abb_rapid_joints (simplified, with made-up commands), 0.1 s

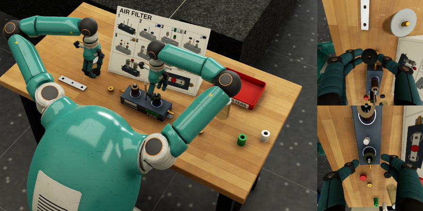R joints 141 56 -83 116 116 -86 88, 398 -46 960, 1 0 -100, 100 0 1, 50, tips 0 -34 145, 12 33 147, -12 33 147. L joints 124 92 -65 132 -62 97 71, 364 234 971, 0 -1 -100, 100 0 0, 33, tips 0 25 145, 12 -24 146, -12 -25 146. Torso joints 355. Base. Camera -653 -660 2337, 55 32 -77, 50 -86 0
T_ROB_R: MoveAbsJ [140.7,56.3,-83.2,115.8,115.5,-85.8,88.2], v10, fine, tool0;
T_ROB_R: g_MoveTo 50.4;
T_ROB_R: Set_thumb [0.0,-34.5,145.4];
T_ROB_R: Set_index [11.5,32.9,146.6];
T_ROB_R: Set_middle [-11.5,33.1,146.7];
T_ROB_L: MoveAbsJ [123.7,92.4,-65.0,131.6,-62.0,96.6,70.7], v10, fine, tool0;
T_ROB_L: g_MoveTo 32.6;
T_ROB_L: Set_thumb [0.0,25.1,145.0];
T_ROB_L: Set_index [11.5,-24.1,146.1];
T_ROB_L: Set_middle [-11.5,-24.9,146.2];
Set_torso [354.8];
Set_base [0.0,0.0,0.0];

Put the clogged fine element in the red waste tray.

T_ROB_R: MoveAbsJ [139.1,55.6,-83.9,117.3,113.6,-84.0,89.6], v150, fine, tool0;
T_ROB_R: g_MoveTo 32.8;
T_ROB_R: Set_thumb [0.0,-22.5,145.4];
T_ROB_R: Set_index [11.5,20.9,146.6];
T_ROB_R: Set_middle [-11.5,21.1,146.7];
T_ROB_L: MoveAbsJ [122.9,94.4,-64.8,131.7,-62.2,97.0,68.7], v150, fine, tool0;
T_ROB_L: g_MoveTo 17.0;
T_ROB_L: Set_thumb [0.0,17.2,142.9];
T_ROB_L: Set_index [11.5,-19.4,144.7];
T_ROB_L: Set_middle [-11.5,-18.4,144.8];
Set_base [-0.1,-0.1,0.0];
